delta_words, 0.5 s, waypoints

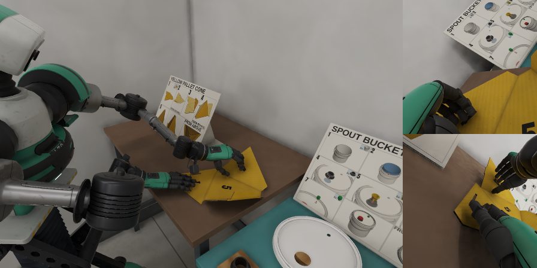R -146 608 682, 25 97 8, 92 -26 28, 30, tips 56 104 74, 27 144 96, 5 154 101, -18 145 97, -40 122 85. L 99 542 731, 45 88 18, -88 47 -7, 38, tips 14 -20 124, 21 -74 125, 4 -74 125, -12 -75 122, -28 -78 110. Base. Camera 1392, -2 46 89, 100 4 0

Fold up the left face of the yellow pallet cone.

R left 1 down 7 tipnear 1 tipleft 1 close 14t500501500m498492508r500499500l500500500 L right 2 up 17 away 4 tipnear 1 cw 1 tipleft 4 open 29t498522499i500488500m500488500r500489500l500489500
